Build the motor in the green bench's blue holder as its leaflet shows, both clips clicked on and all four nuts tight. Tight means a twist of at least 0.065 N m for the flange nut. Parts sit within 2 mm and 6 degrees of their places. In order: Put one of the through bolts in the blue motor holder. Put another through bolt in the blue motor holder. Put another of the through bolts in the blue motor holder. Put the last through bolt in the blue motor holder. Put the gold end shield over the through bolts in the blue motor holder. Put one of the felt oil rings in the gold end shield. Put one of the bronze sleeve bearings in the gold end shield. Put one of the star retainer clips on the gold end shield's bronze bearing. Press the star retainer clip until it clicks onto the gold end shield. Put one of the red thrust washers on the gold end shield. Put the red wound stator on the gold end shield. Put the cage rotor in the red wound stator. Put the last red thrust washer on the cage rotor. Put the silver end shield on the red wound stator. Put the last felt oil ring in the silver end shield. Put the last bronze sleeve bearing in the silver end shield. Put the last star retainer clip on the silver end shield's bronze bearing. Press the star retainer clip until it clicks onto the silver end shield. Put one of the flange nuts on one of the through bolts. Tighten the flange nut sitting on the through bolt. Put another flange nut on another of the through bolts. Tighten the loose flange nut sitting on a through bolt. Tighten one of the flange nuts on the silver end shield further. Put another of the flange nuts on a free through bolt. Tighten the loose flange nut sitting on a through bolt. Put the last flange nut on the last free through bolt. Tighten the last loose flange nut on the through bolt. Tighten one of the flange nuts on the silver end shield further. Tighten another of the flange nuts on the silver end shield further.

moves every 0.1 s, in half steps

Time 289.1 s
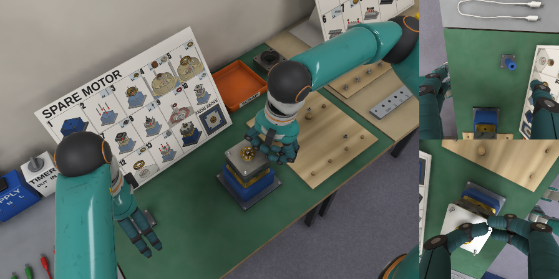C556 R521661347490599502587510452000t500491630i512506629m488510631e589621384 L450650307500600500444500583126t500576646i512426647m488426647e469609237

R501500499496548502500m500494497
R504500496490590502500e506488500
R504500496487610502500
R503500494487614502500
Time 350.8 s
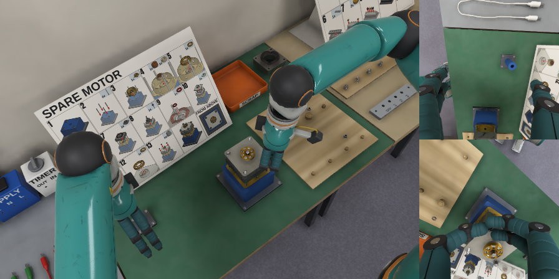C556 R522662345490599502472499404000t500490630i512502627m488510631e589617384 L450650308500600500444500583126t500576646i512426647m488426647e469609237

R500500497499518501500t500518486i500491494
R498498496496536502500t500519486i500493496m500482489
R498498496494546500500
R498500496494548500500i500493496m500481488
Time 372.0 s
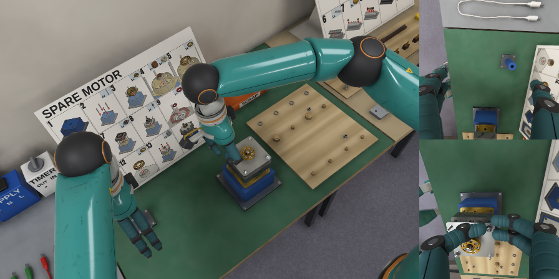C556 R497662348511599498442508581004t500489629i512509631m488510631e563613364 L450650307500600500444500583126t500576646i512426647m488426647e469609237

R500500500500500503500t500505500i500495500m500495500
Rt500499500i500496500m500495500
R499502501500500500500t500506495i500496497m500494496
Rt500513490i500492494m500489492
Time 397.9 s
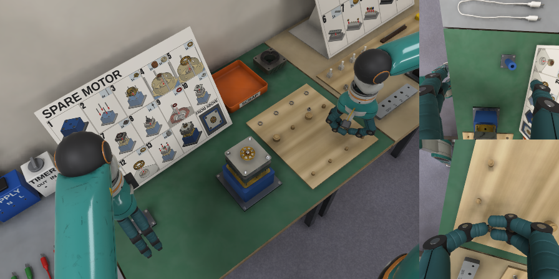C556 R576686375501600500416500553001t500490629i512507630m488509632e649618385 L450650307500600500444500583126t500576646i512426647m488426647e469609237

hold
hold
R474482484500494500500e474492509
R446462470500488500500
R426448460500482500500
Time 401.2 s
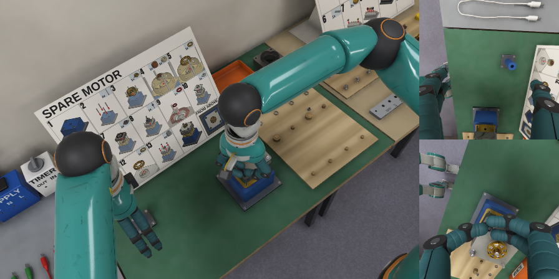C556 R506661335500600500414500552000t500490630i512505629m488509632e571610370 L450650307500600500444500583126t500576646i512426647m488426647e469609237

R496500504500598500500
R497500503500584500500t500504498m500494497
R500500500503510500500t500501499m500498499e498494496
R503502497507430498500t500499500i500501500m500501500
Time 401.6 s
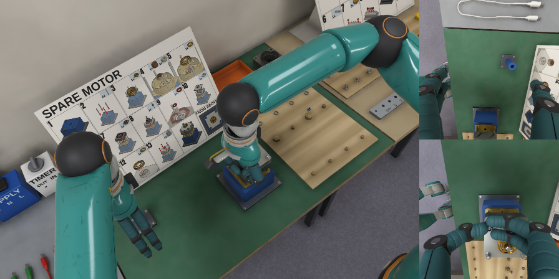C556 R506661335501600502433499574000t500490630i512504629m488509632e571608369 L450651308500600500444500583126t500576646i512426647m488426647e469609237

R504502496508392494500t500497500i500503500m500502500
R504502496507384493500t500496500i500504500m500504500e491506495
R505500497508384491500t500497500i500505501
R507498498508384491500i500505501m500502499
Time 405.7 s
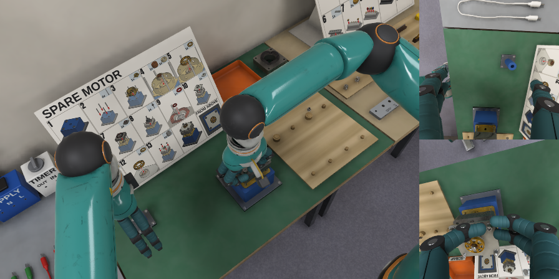C556 R508661335502599510416507447007t500487629i512510629m488513631e569612369 L450651307500600500444500583126t500576646i512426647m488426647e469609237

R504500504497394489500t500505500i500498502m500495499
R503500503498434493500i500496501m500495500
R500502500500476497500t500505500m500495500
Rt500499500i500495500m500499500
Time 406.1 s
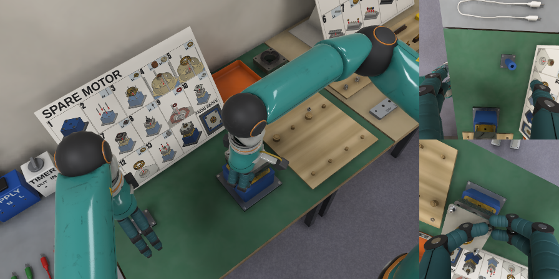C556 R509661336502599510453510412001t500491630i512508631m488510631e569613370 L450650308500600500444500583126t500576646i512426647m488426647e469609237

R500500500500500500500t500501498i500499499m500498498
Rt500503497i500499498m500497497
R500500500501508501500t500505497i500499498m500496498
R499500499500548506500m500496498e501486496
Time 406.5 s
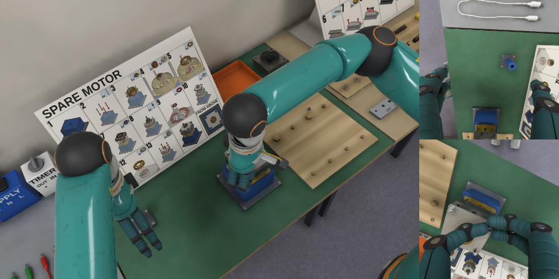C556 R509661336502599510451510413000t500490629i512506629m488510631e569613370 L450650308500600500444500583126t500576646i512426647m488426647e469609237

R496500496502590510500i500498499m500495497
R494500497501610511500
R494500497501614511500m500494497
R493500499502616513500t500505497e497486492
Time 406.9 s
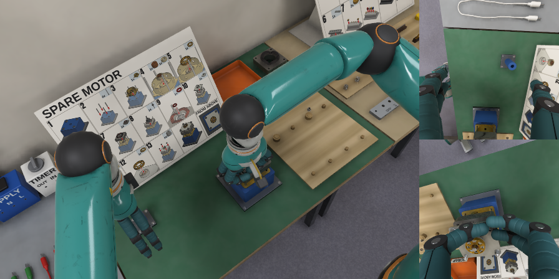C556 R508661335502599510405505470000t500491629i512504628m488510631e569611369 L450650307500600500444500583126t500576646i512426647m488426647e469609237

R493500499503616511500
R494500500502614513500e501482493
R495500503502614513500
R495500506502616513500
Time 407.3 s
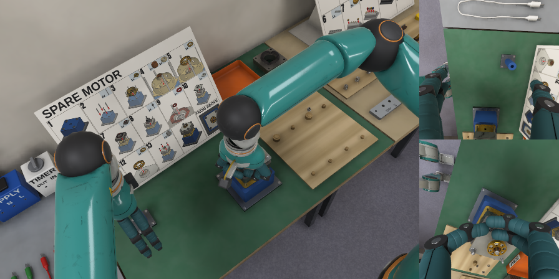C556 R506661335502599510415496553000t500491629i512504628m488510631e569607367 L450650307500600500444500583126t500576646i512426647m488426647e469609237

R496500504502600510500t500503498m500495497e503486494
R500500503500520503500t500501499m500498499
R503500500498434493500t500499500i500501500m500501500
R504500498497392489500t500498500i500502500m500503500
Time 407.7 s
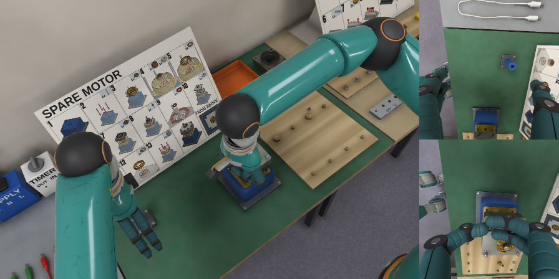C556 R506661335502599510426495567000t500491629i512504628m488510631e569607367 L450650307500600500444500583126t500576646i512426647m488426647e469609237

R505502497498386487500t500496500i500504500m500504500e499510504
R505502497499386489500m500502500
R505500497499384489500m500501500
R506500500498384487500i500504501
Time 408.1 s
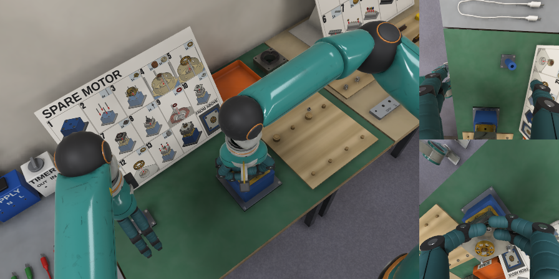C556 R507661335502599511401503487006t500487629i512508628m488513631e569610368 L450650307500600500444500583126t500576646i512426647m488426647e469609237

R506500503498386487500i500504501m500499499e500512506
R506500503498386487500i500503502
R504498504497392489500
R503500503498432493500i500501502
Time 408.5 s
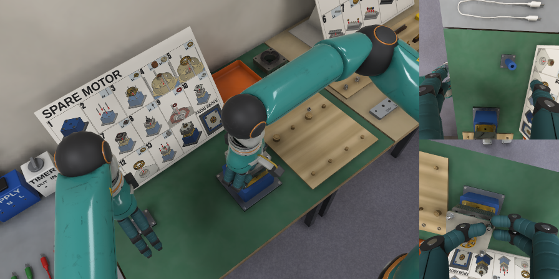C556 R509661335502599510444509418007t500487629i512511630m488513631e569613370 L450650307500600500444500583126t500576646i512426647m488426647e469609237

R501500501500476497500i500501501
R500500500i500501500
hold
hold
R500500500500498500500
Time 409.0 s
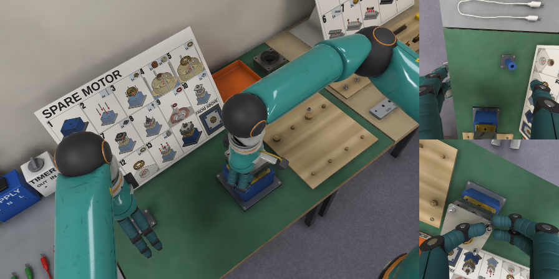C556 R509661336502599510453510412008t500487629i512512631m488513631e569614370 L450650307500600500444500583126t500576646i512426647m488426647e469609237

R500502500500494500500t500504500i500496500m500496500
Rt500505500i500495500m500495500e503494500
R500500500i500495500m500495500
Rt500504500i500495500m500495500
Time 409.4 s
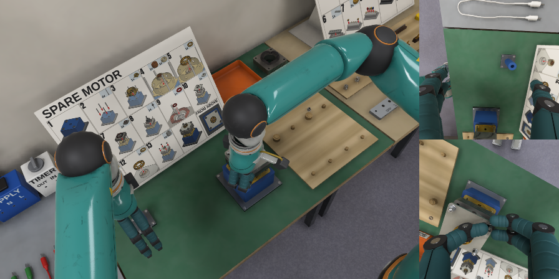C556 R509661336502599510456510411001t500490630i512508631m488510631e569613370 L450651307500600500444500583126t500576646i512426647m488426647e469609237

Rt500500499i500500499m500498499
Rt500502498i500499499m500497498
Rt500504496i500499498m500496496
Ri500498499m500496497
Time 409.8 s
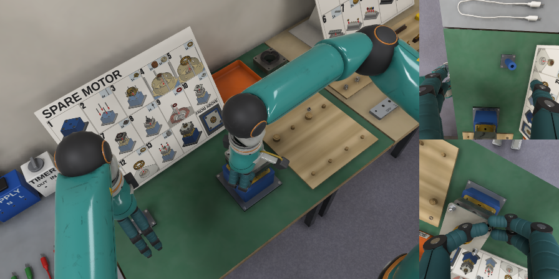C556 R509661336502599510455510411001t500490629i512506630m488509631e569613370 L450650308500600500444500583126t500576646i512426647m488426647e469609237

R500500500500508500500t500505497i500497499m500494497
R499500499502548504500
R496500496502590510500
R494500495502612513500t500505497e498486493
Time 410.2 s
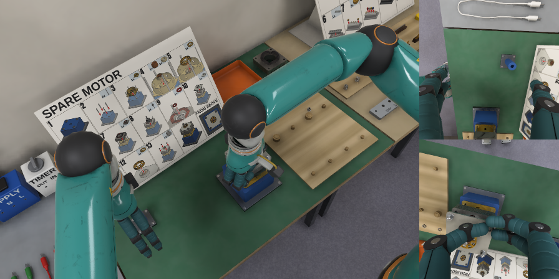C556 R508661335502599510428508432000t500491629i512504629m488510631e569613370 L450650307500600500444500583126t500576646i512426647m488426647e469609237

R494500497502616513500e500480492
R494500500503616511500
R494500500502616513500
R494500500502616513500e500488494
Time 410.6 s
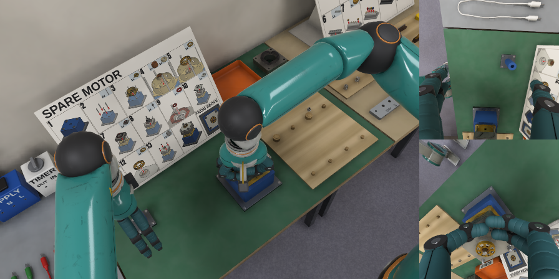C556 R507661335502599511401501511000t500491629i512504629m488510632e569609368 L450650307500600500444500583126t500576646i512426647m488426647e469609237

R495500503501616511500
R493500505502618513500e501484493
R496500504503602511500t500503498m500494497e501484493
R499500501500520503500t500501500m500498499
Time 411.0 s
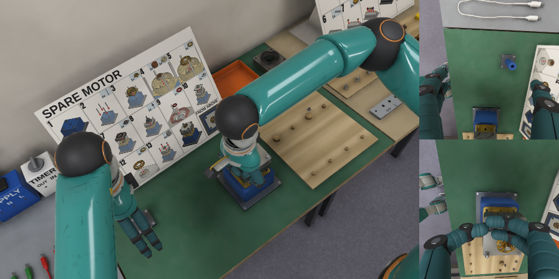C556 R506661335502599511442493581000t500491629i512504629m488510632e569606366 L450651307500600500444500583126t500576646i512426647m488426647e469609237

R501500499497434495500t500499500i500501500m500501500
R505500497497394489500t500498500i500502500m500503500e500510506
R505502497498386487500t500496500i500504500m500504500
R505502497498384487500i500504500
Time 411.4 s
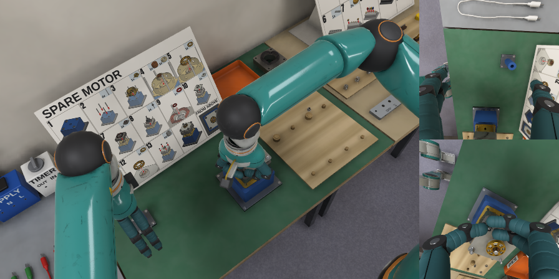C556 R507661335502599510405499530002t500489629i512505629m488512632e569608368 L450650308500600500444500583126t500576646i512426647m488426647e469609237

R507502498498384487500e502514507
R507498501499386489500i500504501
R506498503499386489500i500504501m500499499
R504500504498384487500i500503502e500512506
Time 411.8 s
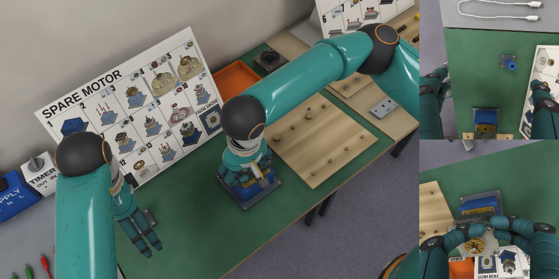C556 R508661335502599511415507447007t500487629i512510629m488513632e569612369 L450650307500600500444500583126t500576646i512426647m488426647e469609237

R504500504497392489500t500505500i500497501m500494499
R503500503498434493500i500496501
R500500500500476497500t500505500i500495500m500495499
Rt500499500i500498500m500499500
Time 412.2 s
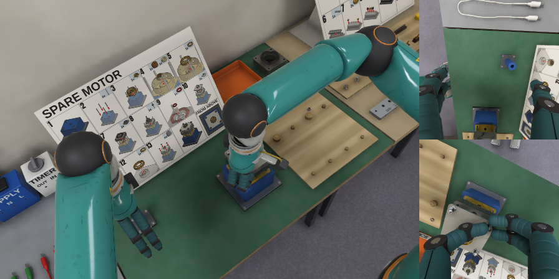C556 R509661336502599510453510412001t500490630i512507630m488510631e569613370 L450650308500600500444500583126t500576646i512426647m488426647e469609237

Rt500501498i500500499m500498498
Rt500503497i500499498m500496497
R500500500500508500500t500505497i500498498m500496497
R499500499502548504500
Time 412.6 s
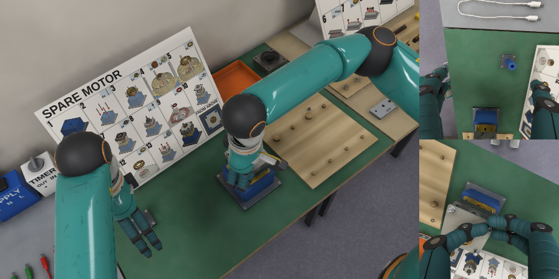C556 R509661336502599510447510415000t500490629i512505629m488510631e569613370 L450650307500600500444500583126t500576646i512426647m488426647e469609237

R497500497502590510500m500495498e500486494
R496500496502610513500i500499500
R494500497502614513500m500494497
R494502497502616513500i500499500e497486492
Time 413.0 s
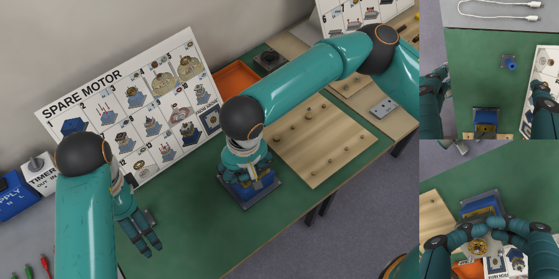C556 R507662335502599511402504480000t500491629i512504628m488510631e569611369 L450650307500600500444500583126t500576646i512426647m488426647e469609237

R493502499502616513500
R493500502501614511500e503484494
R495500503501614511500
R495500506502616513500
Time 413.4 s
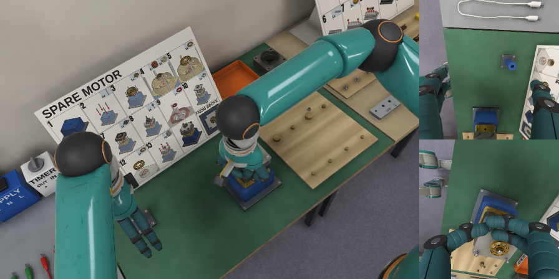C556 R506662335502599510421496562000t500491629i512504628m488510631e569608367 L450650307500600500444500583126t500576646i512426647m488426647e469609237

R496500504503600511500t500503498m500495497e503484494
R499500501500520503500t500501500m500498499
R501500499498434493500t500499500i500501500m500501500
R504502498498394487500t500498500i500503500m500502500
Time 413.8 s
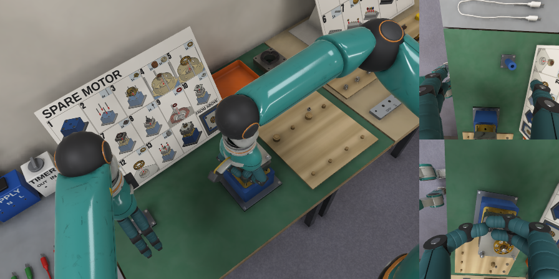C556 R506662335502599510419496559000t500490629i512504628m488510631e569607367 L450650307500600500444500583126t500576646i512426647m488426647e469609237

R505502497498386487500t500496500i500504500m500504500e500512506
R505500497497384489500t500497500m500503500
R507498498497384489500
R507500501498386487500i500503501e503514508
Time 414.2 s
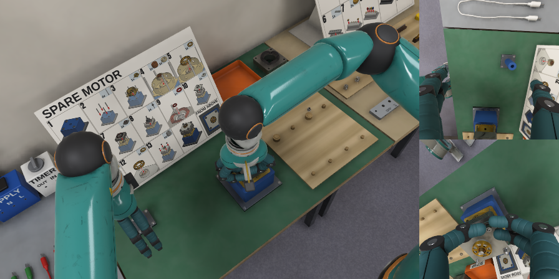C556 R508662335502599510403504477006t500487629i512508628m488513631e569611369 L450650307500600500444500583126t500576646i512426647m488426647e469609237

R506500503499386489500i500504501m500499499
R506500503499384489500i500504501
R504500504498392487500i500503501e502508504
R500500503498434493500i500501501
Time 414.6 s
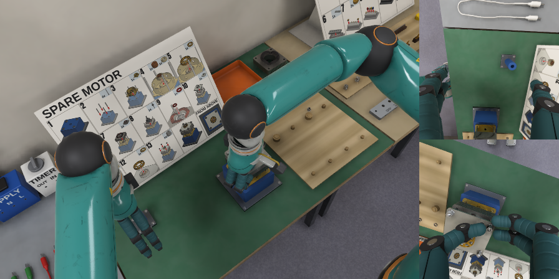C556 R509662336502599510449510414008t500487629i512512630m488513630e569613370 L450651308500600500444500583126t500576646i512426647m488426647e469609237

R500500500500476497500i500501501
hold
R500500500
hold
R500500500500498500500
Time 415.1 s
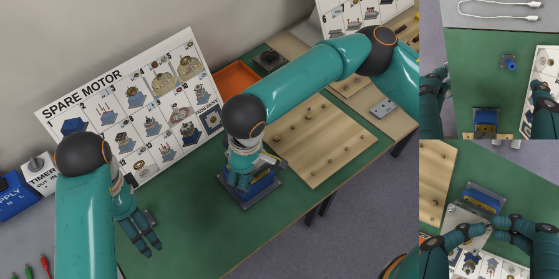C556 R509662336502599511453510412008t500487629i512512630m488513630e569613370 L450650307500600500444500583126t500576646i512426647m488426647e469609237

R500498500500494500500t500504500i500496500m500496500
Rt500505500i500495500m500495500
Rm500495500
Rt500504500i500495500m500495500
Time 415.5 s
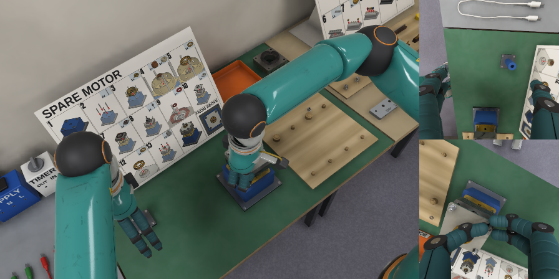C556 R509661336502599511456510411001t500490630i512508630m488510631e569613370 L450650307500600500444500583126t500576646i512426647m488426647e469609237

R500502500499508501500t500500499i500500499m500499499
R499502499500548506500t500502498i500499499m500497498
R497502497502592510500t500504496i500499498m500496496
R496500496502612510500i500498499e497486492
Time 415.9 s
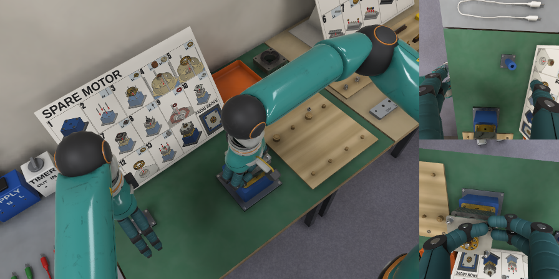C556 R508662335502599510420508440001t500490629i512506629m488510631e569613370 L450650307500600500444500583126t500576646i512426647m488426647e469609237

R496500496501616511500t500505497i500497499m500495497
R494500497502616513500
R493500499502616513500i500499500m500494497e500482492
R493500502502616513500m500493497
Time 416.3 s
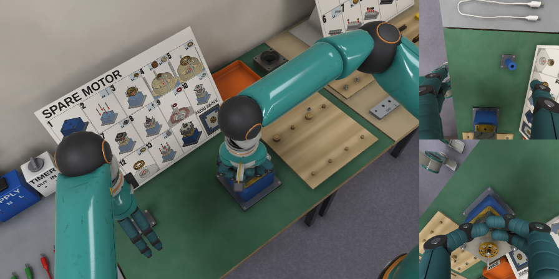C556 R507662335502599510402500522000t500491629i512504628m488510631e569609368 L450651308500600500444500583126t500576646i512426647m488426647e469609237

R495498503502618513500
R493500505502618513500e503484494
R496500504502600510500t500503498m500495497e503484494
R499500501500520503500t500501500m500498499
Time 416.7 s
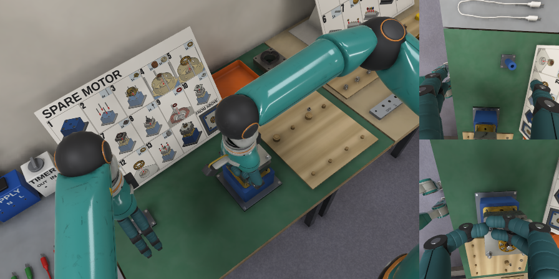C556 R506662335502599510443493582000t500491629i512504629m488510632e569606367 L450650307500600500444500583126t500576646i512426647m488426647e469609237

R501500499498434493500t500499500i500501500m500501500
R505500497499394489500t500498500i500502500m500503500e499510504
R505500497498386487500t500496500i500504500m500504500
R507500498498384487500
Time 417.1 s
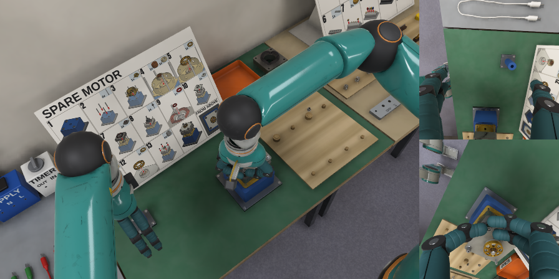C556 R507661335502599510402500520004t500488629i512506628m488513632e569608368 L450650307500600500444500583126t500576646i512426647m488426647e469609237

R506502500498384487500
R507500501498386487500i500504501m500500499e500512506
R507500501497386489500
R506498503497386489500i500503501m500499499e503506505
